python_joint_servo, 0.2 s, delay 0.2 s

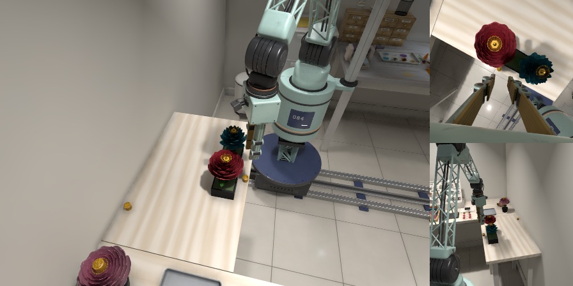R joints 19 27 113 -1 41 50, 661 -223 164, -1 0 -100, -93 -37 1, 39. Torso joints 21. Base. Camera 1278 -208 788, -69 -17 -70, -23 97 0
arm.servo_j([0.337, 0.465, 1.968, -0.009, 0.717, 0.865])
arm.gripper.move(0.039)
torso.move(0.021)
base.move(0.000, 0.000, 0.000)

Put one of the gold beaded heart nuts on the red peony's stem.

arm.servo_j([0.321, 0.552, 2.006, 0.005, 0.579, 1.030])
arm.gripper.move(0.038)
